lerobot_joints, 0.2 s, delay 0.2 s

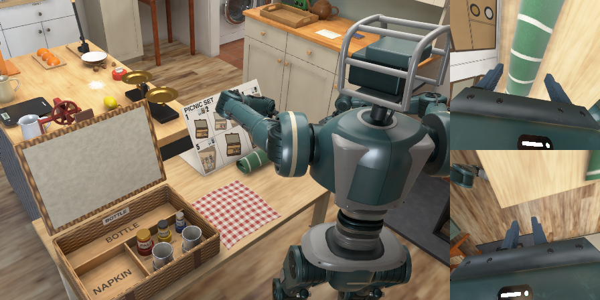R joints 80 22 -98 84 82 -77 -64, 490 -72 127, 0 1 -100, 80 60 1, 26. L joints 84 30 -113 68 95 -63 -14, 552 217 78, 1 0 -100, -79 -62 0, 86. Torso joints 459. Base. Camera -849 415 1102, 80 -2 -60, -2 -100 1
{"right_j1.pos": 80.5, "right_j2.pos": 21.9, "right_j3.pos": -98.0, "right_j4.pos": 83.7, "right_j5.pos": 82.4, "right_j6.pos": -77.1, "right_j7.pos": -63.6, "right_grip.pos": 24, "left_j1.pos": 84.1, "left_j2.pos": 29.9, "left_j3.pos": -113.4, "left_j4.pos": 68.1, "left_j5.pos": 95.1, "left_j6.pos": -63.1, "left_j7.pos": -13.7, "left_grip.pos": 78, "t1.pos": 458.9, "forward.pos": 0.0, "left.pos": 0.0, "turn_left.pos": 0.0}

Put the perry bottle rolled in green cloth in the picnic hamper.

{"right_j1.pos": 80.5, "right_j2.pos": 21.9, "right_j3.pos": -98.0, "right_j4.pos": 83.7, "right_j5.pos": 82.4, "right_j6.pos": -77.1, "right_j7.pos": -63.6, "right_grip.pos": 24, "left_j1.pos": 77.7, "left_j2.pos": 27.1, "left_j3.pos": -112.8, "left_j4.pos": 61.4, "left_j5.pos": 93.6, "left_j6.pos": -59.3, "left_j7.pos": -16.2, "left_grip.pos": 85, "t1.pos": 458.9, "forward.pos": 0.0, "left.pos": 0.0, "turn_left.pos": 0.0}
